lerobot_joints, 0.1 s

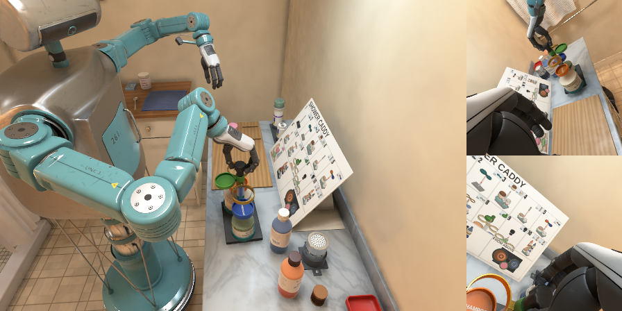R joints 83 32 -76 115 48 -102 87, 483 -120 262, -1 0 -100, 97 -23 -1, 29, tips 14 23 124, 22 68 126, 3 68 126. L joints 92 79 -75 114 111 -69 -25, 403 300 320, 0 0 -100, -50 87 1, 37, tips 15 -21 125, 21 -73 126, 4 -73 126. Torso joints 397. Base. Camera 448 -691 787, 2 76 -65, 100 -5 -3
{"right_j1.pos": 83.1, "right_j2.pos": 32.3, "right_j3.pos": -75.6, "right_j4.pos": 115.2, "right_j5.pos": 48.2, "right_j6.pos": -102.0, "right_j7.pos": 86.6, "right_grip.pos": 31, "right_thumb_x.pos": 13.9, "right_thumb_y.pos": 23.2, "right_thumb_z.pos": 124.3, "right_index_x.pos": 21.8, "right_index_y.pos": 67.8, "right_index_z.pos": 126.0, "right_middle_x.pos": 3.4, "right_middle_y.pos": 67.5, "right_middle_z.pos": 126.0, "left_j1.pos": 92.5, "left_j2.pos": 79.2, "left_j3.pos": -74.9, "left_j4.pos": 114.4, "left_j5.pos": 110.8, "left_j6.pos": -69.3, "left_j7.pos": -25.3, "left_grip.pos": 39, "left_thumb_x.pos": 15.1, "left_thumb_y.pos": -20.6, "left_thumb_z.pos": 124.6, "left_index_x.pos": 21.0, "left_index_y.pos": -72.8, "left_index_z.pos": 126.1, "left_middle_x.pos": 3.7, "left_middle_y.pos": -72.8, "left_middle_z.pos": 125.7, "t1.pos": 397.1, "forward.pos": 0.0, "left.pos": 0.0, "turn_left.pos": 0.0}

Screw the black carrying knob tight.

{"right_j1.pos": 82.0, "right_j2.pos": 40.1, "right_j3.pos": -73.8, "right_j4.pos": 117.0, "right_j5.pos": 53.6, "right_j6.pos": -84.5, "right_j7.pos": 62.1, "right_grip.pos": 34, "right_thumb_x.pos": 14.1, "right_thumb_y.pos": 20.7, "right_thumb_z.pos": 124.3, "right_index_x.pos": 21.8, "right_index_y.pos": 69.7, "right_index_z.pos": 126.1, "right_middle_x.pos": 3.4, "right_middle_y.pos": 68.9, "right_middle_z.pos": 126.1, "left_j1.pos": 92.5, "left_j2.pos": 79.2, "left_j3.pos": -74.8, "left_j4.pos": 114.4, "left_j5.pos": 110.9, "left_j6.pos": -69.3, "left_j7.pos": -25.3, "left_grip.pos": 39, "left_thumb_x.pos": 15.3, "left_thumb_y.pos": -20.2, "left_thumb_z.pos": 124.6, "left_index_x.pos": 21.0, "left_index_y.pos": -72.9, "left_index_z.pos": 126.1, "left_middle_x.pos": 3.7, "left_middle_y.pos": -72.9, "left_middle_z.pos": 125.7, "t1.pos": 396.9, "forward.pos": -0.1, "left.pos": 0.1, "turn_left.pos": 0.0}
